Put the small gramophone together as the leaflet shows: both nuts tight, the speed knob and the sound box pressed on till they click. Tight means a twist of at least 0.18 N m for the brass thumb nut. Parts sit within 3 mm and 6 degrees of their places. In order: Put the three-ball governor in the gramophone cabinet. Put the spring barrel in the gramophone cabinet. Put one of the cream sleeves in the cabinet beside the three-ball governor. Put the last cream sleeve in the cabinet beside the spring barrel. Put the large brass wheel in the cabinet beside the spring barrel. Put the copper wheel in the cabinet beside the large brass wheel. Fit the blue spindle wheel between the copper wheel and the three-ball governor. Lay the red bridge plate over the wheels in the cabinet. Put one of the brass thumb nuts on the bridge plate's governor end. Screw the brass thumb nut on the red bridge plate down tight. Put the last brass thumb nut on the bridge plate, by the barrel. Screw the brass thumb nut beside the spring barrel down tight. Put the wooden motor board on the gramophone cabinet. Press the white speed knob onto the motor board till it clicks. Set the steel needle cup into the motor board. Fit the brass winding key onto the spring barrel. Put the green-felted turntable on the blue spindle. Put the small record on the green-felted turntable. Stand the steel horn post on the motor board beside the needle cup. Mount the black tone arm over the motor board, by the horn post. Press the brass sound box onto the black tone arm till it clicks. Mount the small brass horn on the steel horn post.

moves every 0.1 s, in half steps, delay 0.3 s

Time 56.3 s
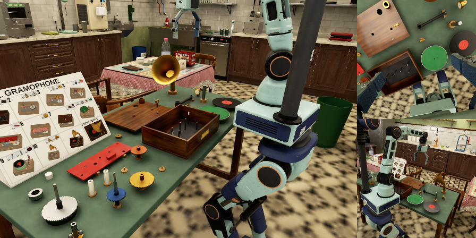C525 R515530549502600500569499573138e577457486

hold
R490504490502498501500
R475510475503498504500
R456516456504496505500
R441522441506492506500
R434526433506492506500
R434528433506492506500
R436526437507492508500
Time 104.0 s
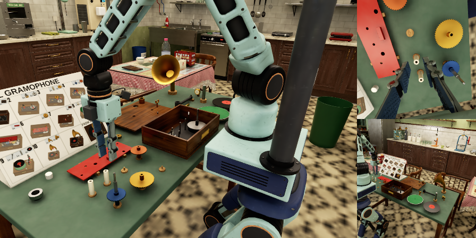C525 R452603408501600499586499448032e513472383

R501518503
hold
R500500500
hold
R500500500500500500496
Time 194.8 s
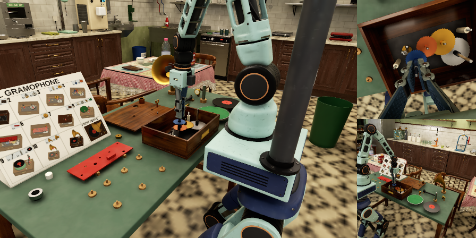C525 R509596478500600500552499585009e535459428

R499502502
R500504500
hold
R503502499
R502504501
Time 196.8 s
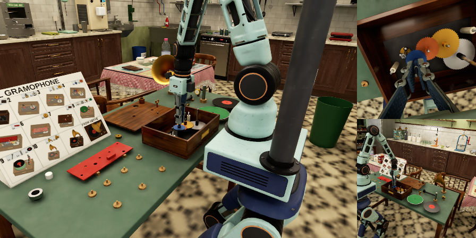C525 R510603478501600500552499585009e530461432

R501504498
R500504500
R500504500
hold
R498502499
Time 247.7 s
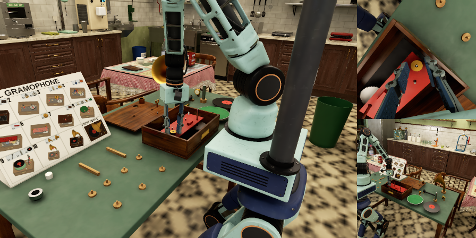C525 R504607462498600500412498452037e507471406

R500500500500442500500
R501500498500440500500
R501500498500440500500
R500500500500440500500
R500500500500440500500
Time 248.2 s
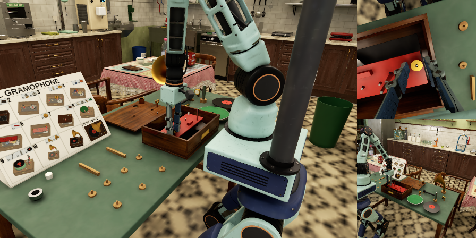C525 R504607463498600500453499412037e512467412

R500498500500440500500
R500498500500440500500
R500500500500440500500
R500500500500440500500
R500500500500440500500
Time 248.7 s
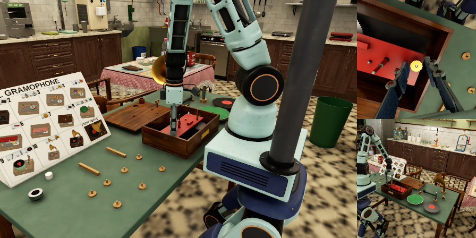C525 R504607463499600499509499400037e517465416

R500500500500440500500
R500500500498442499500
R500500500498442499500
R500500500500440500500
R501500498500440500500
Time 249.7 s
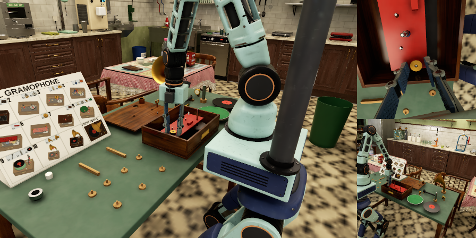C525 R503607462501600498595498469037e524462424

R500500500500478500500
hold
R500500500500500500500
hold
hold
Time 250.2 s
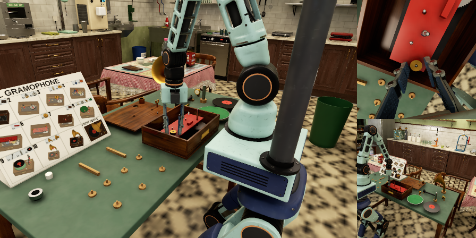C525 R503607462502600499599498514037e526462426

hold
hold
R499500502500500500463
hold
R500500500
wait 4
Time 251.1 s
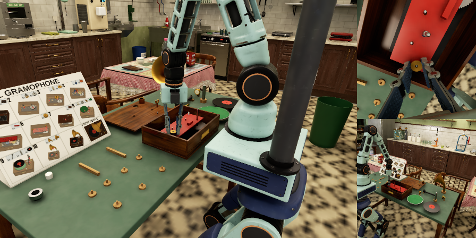C525 R503607462502600499599498514024e526462426

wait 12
R500500500
hold
hold
hold
R500500500500512500500
R500500500500536500500
R500500500500556500500
R500500500500562500500
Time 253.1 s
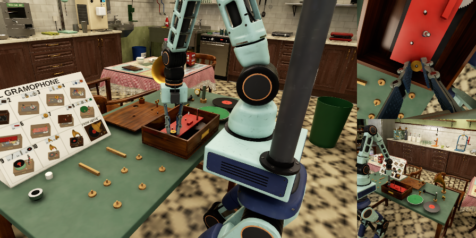C525 R503607462502600499599498513023e526462426

R500500500500562500500
R500500500500560500500
R500500500500550500500
R500500500500526500500
hold
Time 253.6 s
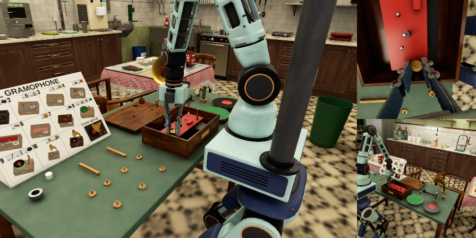C525 R503607463501600498592498461023e524462424

hold
R500500500500498500514
hold
hold
hold
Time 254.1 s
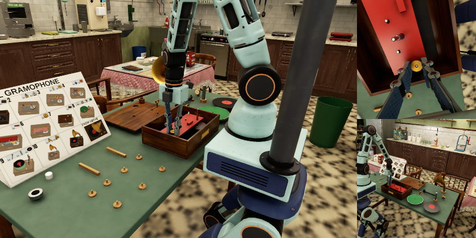C525 R503607463501600498584498445023e522463422

hold
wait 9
R500500500500500500463
hold
hold
hold
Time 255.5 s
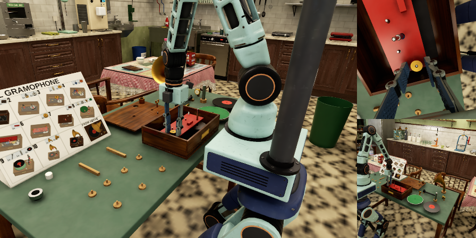C525 R503607463501600498584498446037e523463422

hold
hold
hold
hold
hold
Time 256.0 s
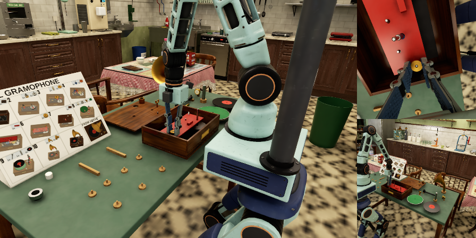C525 R503607463501600498584498446023e523463422

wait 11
R500500500500506500500
R500500500500518500500
R500500500500528500500
R500500500500530500500
R500500500500530500500
R500500500500530500500
R500500500500530500500
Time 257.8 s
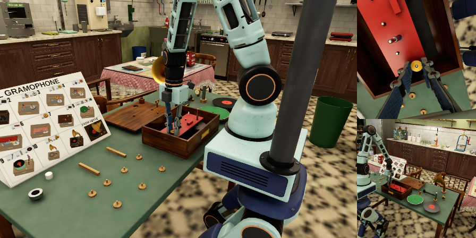C525 R503607463501600498577498436023e522463422

R500500500500530500500
R500500500502530501500
R500500500502530501500
R500500500500530500500
R500500500500530500500
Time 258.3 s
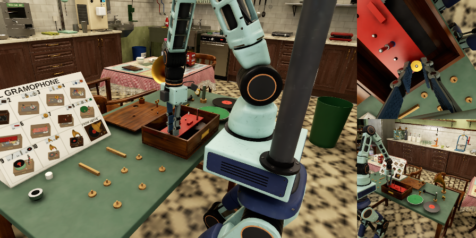C525 R503607463500600498555498417023e520464420

R500500500500530500500
R500500500500530500500
R500500500500530500500
R500500500500530500500
R500500500500530500500
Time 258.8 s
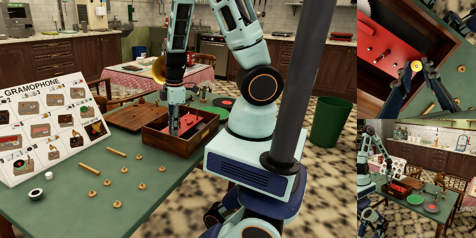C525 R503607463499600498528498404023e518464418

R500500500501530498500
R500500500501524498500
hold
R500500500500502500500
hold
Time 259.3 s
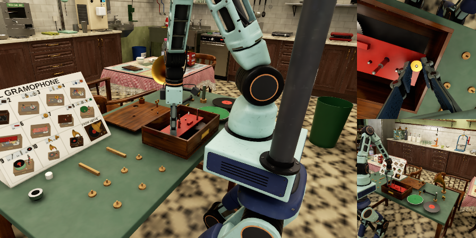C525 R504607463499600498500498400023e516465416

hold
R500500500502514501500
R500500500502542501500
R500500500500562500500
R500500500501570498500
R500500500501570498500
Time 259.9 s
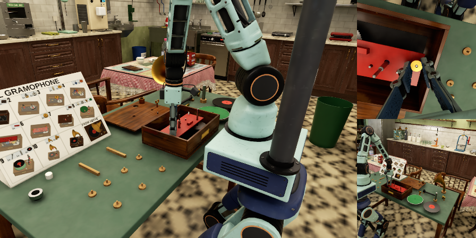C525 R504607463499600499491499400023e516465415

R500500500501570498500
R500500500501570498500
R500500500501570498500
R500500500503570499500
R500500500503558499500
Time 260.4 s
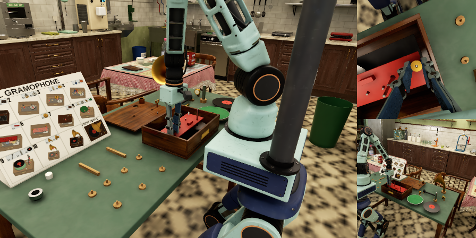C525 R504607462499600500433499426023e511468410

R500500500501528498500
hold
hold
R500500500500500500515
R500500500500500500513
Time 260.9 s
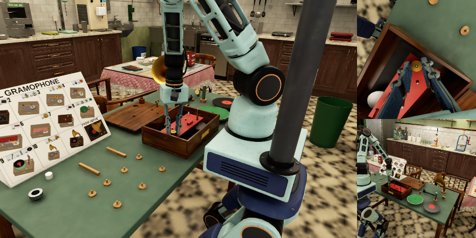C525 R504607462499600501404499471023e506472405

hold
hold
hold
hold
hold
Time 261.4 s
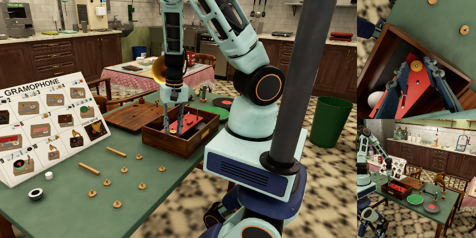C525 R504607462499600501404499471036e506472405

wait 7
R500500500500488500500
R500500500500464500500
R500500500500446500500
R500500500500442500500
R500500500500440500500
R499500502500438500500
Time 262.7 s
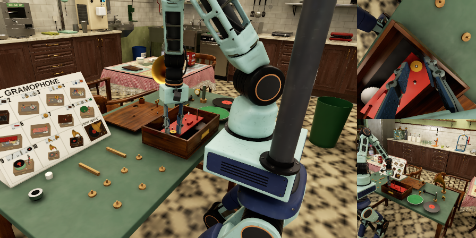C525 R504607462499600501411499454036e507471406

R500500500500440500500
R500500500498440499500
R501500498498440499500
R500500500499440502500
R502500501499440502500
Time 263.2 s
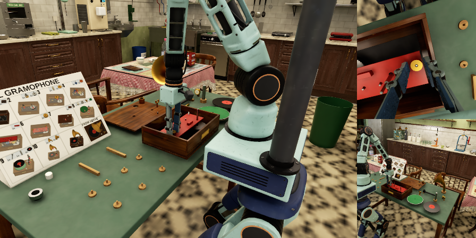C525 R504607462499600500451499413036e512468411

R500498500500442500500
R500498500500440500500
R501500498500440500500
R500500500500440500500
R500500500500440500500
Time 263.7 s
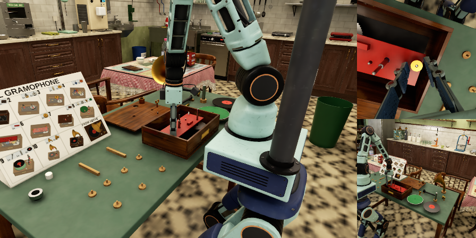C525 R503607463499600499507499400036e517465416

R500500500498440499500
R502500501498442499500
R500500500500442500500
R500500500499440502500
R500500500499440502500
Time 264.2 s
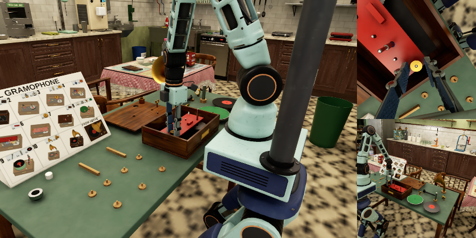C525 R503607463500600498561498421036e520463420

R500500500500440500500
R498500499500440500500
R498500499500440500500
R500500500498442499500
R500500500498440499500
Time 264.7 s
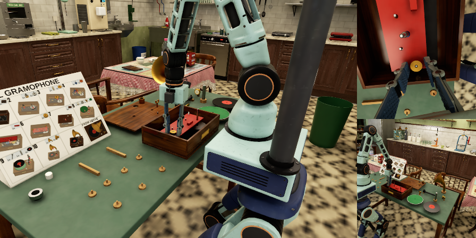C525 R503607462501600498595498468036e524462424

R500500500500440500500
R500500500500452500500
R500500500500476500500
hold
hold
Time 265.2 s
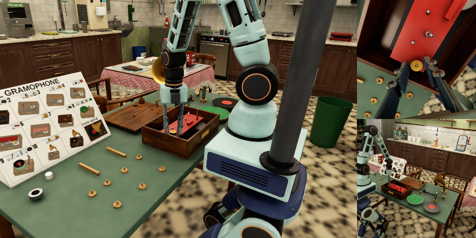C525 R503607462503600499597498524036e527462427

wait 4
R499500502500500500464
hold
R500500500
hold
hold
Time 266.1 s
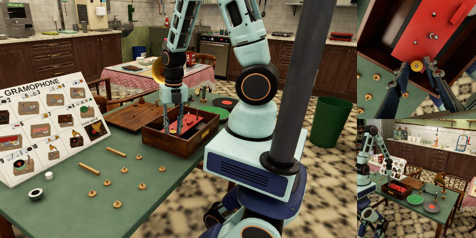C525 R503607462503600499596498529033e527462428

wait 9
R500500500
hold
hold
hold
hold
hold
hold
hold
hold
R500500500500516500500
R500500500500546500500
R500500500500570500500
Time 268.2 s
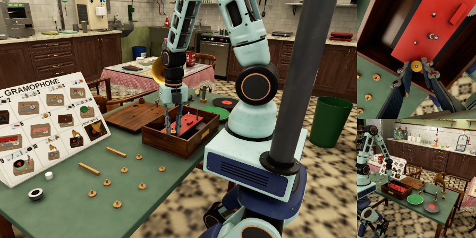C525 R503607462503600499596498529023e527462428

R500500500500578500500
R500500500500578500500
R500500500502578501500
R500500500502578501500
R500500500500576500500
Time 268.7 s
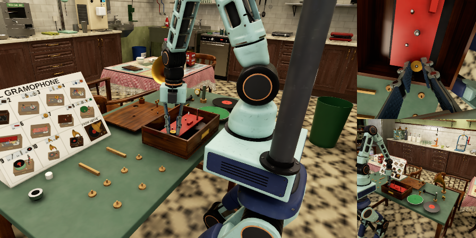C525 R503607463502600498599498483023e525462426

R500500500500576500500
R500500500501576498500
R500500500501578498500
R500500500501578498500
R500500500500578500500
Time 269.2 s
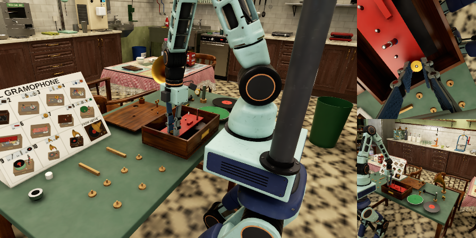C525 R503608463500600497561498421023e521463422

R500500500500578500500
R500500500501576498500
R501500498501578498500
R501500498503578499500
R500500500503578499500
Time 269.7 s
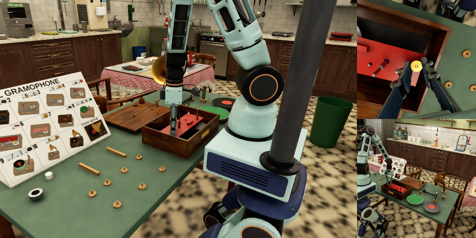C525 R504608463498600498491498400023e517465417

R500500500501578498500
R500500500501578498500
R500500500501576498500
R500500500501562498500
R500500500501532498500
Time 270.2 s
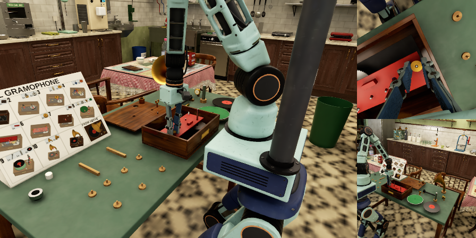C525 R504608462498600500425499433023e511468410

hold
hold
R500500500500500500514
hold
hold
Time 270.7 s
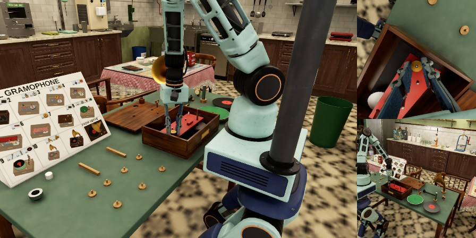C525 R504608462499600501404499471023e507471406

hold
hold
hold
hold
hold
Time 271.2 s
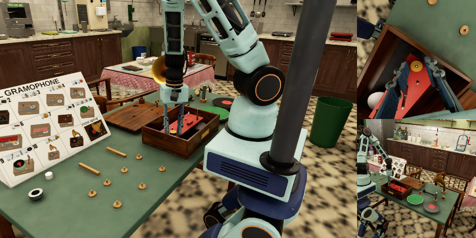C525 R504608462499600501404499471037e507471406

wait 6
R500500500500488500500
R500500500500464500500
R500500500500446500500
R500500500500440500500
R499500502500440500500
R500500500498440499500
R500500500498440499500
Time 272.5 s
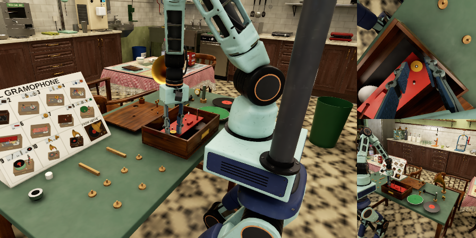C525 R504608462499600500414499449037e509470409

R501500498499440502500
R499500497499440502500
R499500497500440500500
R498500499500442500500
R500500500500440500500
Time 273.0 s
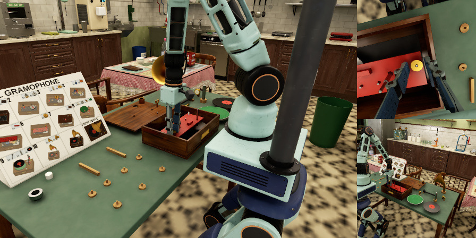C525 R504608463499600499456498410037e514467414

R502500501500440500500
R502498501500442500500
R500498500500442500500
R500500500498440499500
R500500500498440499500
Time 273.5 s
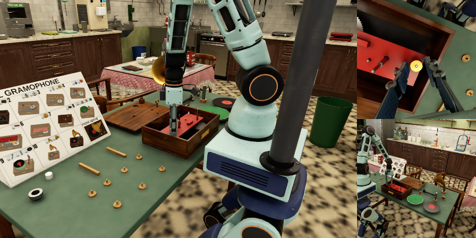C525 R503608463499600498513498401037e518465418

R500500500499440502500
R500500500499442502500
R502500501500440500500
R499500502500440500500
R500500500500440500500
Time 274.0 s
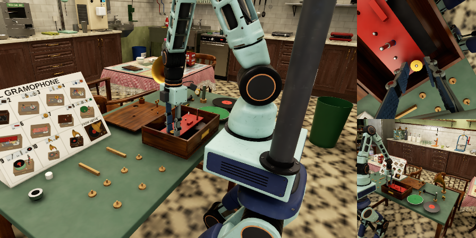C525 R503608463500600498565498424037e521463422

R500500500500440500500
R500500500498442499500
R500500500498440499500
R500500500500440500500
R501500498500440500500
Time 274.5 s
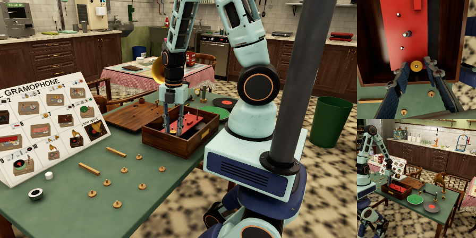C525 R503608463502600498596498473037e525462425

R500500500500452500500
R500500500499476502500
hold
hold
hold
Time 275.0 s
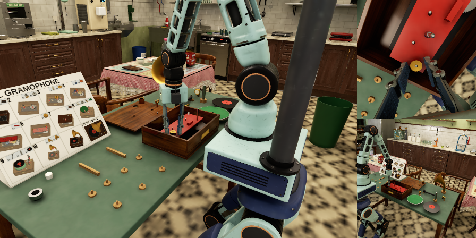C525 R503608462503600499596497526037e527462428

hold
hold
hold
R500500500500500500463
hold
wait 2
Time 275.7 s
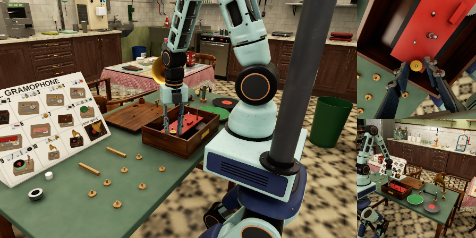C525 R503608462502600499596498529037e528462428

R500500500
hold
hold
hold
hold
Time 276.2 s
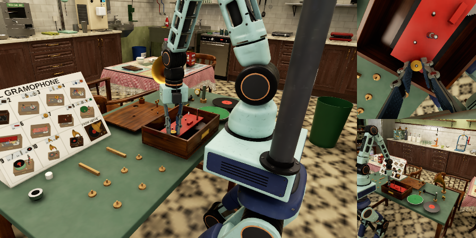C525 R503608462502600499596498529023e528462428

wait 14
R500500500501516498500
R500500500501546498500
R500500500501570498500
R500500500501576498500
R500500500501578498500
R500500500501578498500
R500500500501578498500
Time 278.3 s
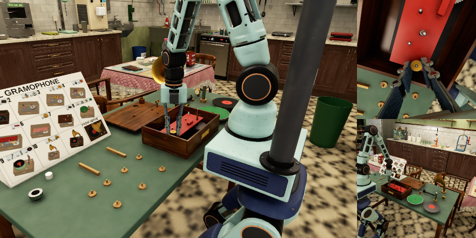C525 R503608462502600498600498498023e526462427

R500500500501578498500
R500500500501578498500
R500500500500578500500
R500500500500578500500
R500500500501576498500
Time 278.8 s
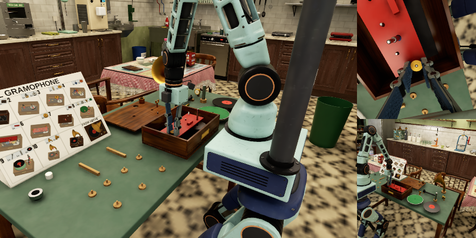C525 R503608463500600498572498431023e522463423

R500500500501576498500
R500500500501576498500
R500500500500578500500
R500500500500578500500
R500500500501576498500
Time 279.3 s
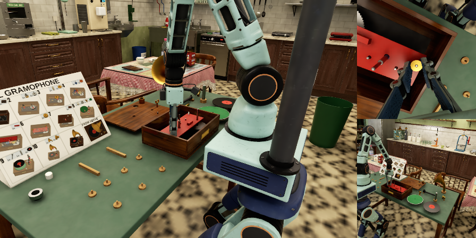C525 R503608463499600498506498400023e518465418

R500500500501578498500
R500500500501578498500
R500500500501576498500
R500500500501576498500
R500500500501562498500
